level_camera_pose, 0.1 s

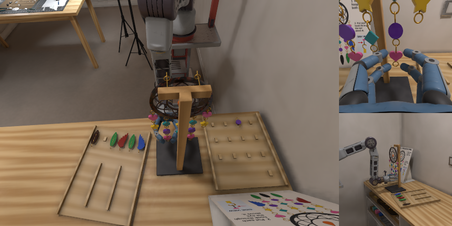R -20 590 278, 6 0 -100, -100 0 -6, 33, tips 18 -24 146, 18 25 146, -18 19 145, -18 -18 145. Base. Camera 1551, -2 83 56, 100 2 0
R495647319506500400400500494033t500500500i500500500m500500500r500500500 B500500500

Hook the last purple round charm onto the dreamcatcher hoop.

R495647319506500400400500494034i500501500m500504501r500495501
